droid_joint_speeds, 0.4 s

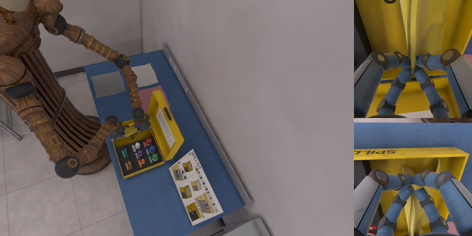R joints 53 74 -127 120 58 -62 5, 465 -169 885, -3 11 -99, 30 95 10, 9, tips 0 -14 176, 13 -1 176, -1 15 176, -14 0 176. L joints 8 55 -88 76 48 -91 53, 651 -75 889, 8 17 -98, -95 31 -2, 14, tips 0 18 176, 15 -1 175, 0 -15 175, -15 0 175. Torso joints 513. Base. Camera 793 -830 2392, 6 50 -86, 99 7 11

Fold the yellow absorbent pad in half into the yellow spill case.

[0.05, 0.00, -0.04, -0.19, 0.16, 0.12, -0.26, 1.00, 0.000, 0.000, 0.000, 0.000, 0.000, 0.000, 0.000, 0.000, 0.000, 0.000, 0.000, 0.000, -0.25, 0.04, 0.05, -0.38, 0.09, 0.14, -0.08, 0.93, 0.000, 0.000, 0.000, 0.000, 0.000, 0.000, 0.000, 0.000, 0.000, 0.000, 0.000, 0.000, 0.000, 0.000, 0.000, 0.000]
